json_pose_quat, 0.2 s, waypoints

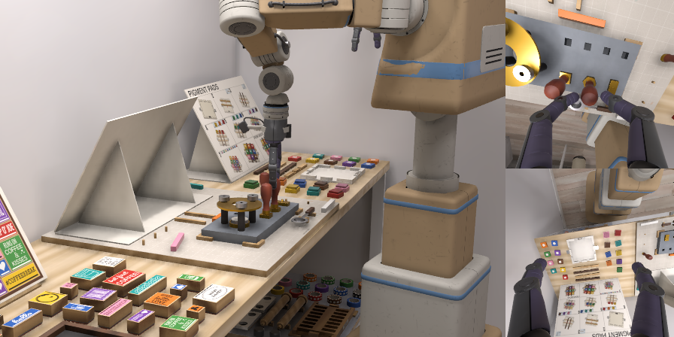R 287 -195 401, 0 0 -100, 0 100 0, 126, tips 0 -74 146, 0 74 147. L 285 280 113, 0 0 -100, 44 -90 0, 32, tips 0 25 146, 0 -24 147. Base. Camera -598 1701 540, 54 -81 -23, -83 -56 1
{"right": {"position": [0.287, -0.195, 0.401], "rotation": [0.001, -0.001, -1.000, 0.000], "gripper": 0.126, "thumb": [0.000, -0.074, 0.146], "index": [0.000, 0.074, 0.147]}, "left": {"position": [0.285, 0.280, 0.113], "rotation": [0.001, 0.974, 0.225, 0.001], "gripper": 0.032, "thumb": [0.000, 0.025, 0.146], "index": [0.000, -0.024, 0.147]}, "base": [0.000, 0.000, 0.000]}

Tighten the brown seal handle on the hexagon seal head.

{"left": {"position": [0.285, 0.279, 0.112], "rotation": [0.001, 0.889, 0.458, 0.000], "thumb": [0.000, 0.024, 0.146]}}
